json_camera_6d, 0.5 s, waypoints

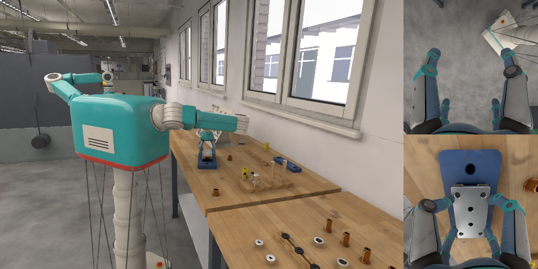R 33 103 1395, -1 97 25, 69 18 -70, 78, tips 0 -46 123, 45 0 123, 0 46 123, -45 0 123. L -595 -156 1523, -1 97 26, 88 13 -46, 126, tips 0 73 123, 73 0 123, 0 -73 123, -73 0 123. Base. Camera 529, 1 -97 -26
{"right": {"position": [0.033, 0.103, 1.395], "rotation": [0.721, -0.169, 0.672, 0.693, 0.184, -0.697], "gripper": 0.078, "thumb": [0.000, -0.046, 0.123], "index": [0.045, 0.000, 0.123], "middle": [0.000, 0.046, 0.123], "ring": [-0.045, 0.000, 0.123]}, "left": {"position": [-0.595, -0.156, 1.523], "rotation": [0.478, -0.223, 0.850, 0.878, 0.134, -0.459], "gripper": 0.126, "thumb": [0.000, 0.073, 0.123], "index": [0.073, 0.000, 0.123], "middle": [0.000, -0.073, 0.123], "ring": [-0.073, 0.000, 0.123]}, "base": [0.000, 0.000, 0.000]}

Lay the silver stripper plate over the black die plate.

{"right": {"position": [0.033, 0.109, 1.396], "rotation": [0.721, -0.168, 0.672, 0.693, 0.184, -0.697], "gripper": 0.063, "thumb": [0.000, -0.010, 0.111], "index": [-0.006, 0.004, 0.098], "middle": [-0.002, -0.007, 0.097], "ring": [0.007, 0.004, 0.096]}, "left": {"position": [-0.595, -0.156, 1.523], "rotation": [0.478, -0.222, 0.850, 0.878, 0.134, -0.459], "gripper": 0.126, "thumb": [0.000, 0.073, 0.123], "index": [0.073, 0.000, 0.123], "middle": [0.000, -0.073, 0.123], "ring": [-0.073, 0.000, 0.123]}, "base": [0.000, 0.000, 0.000]}
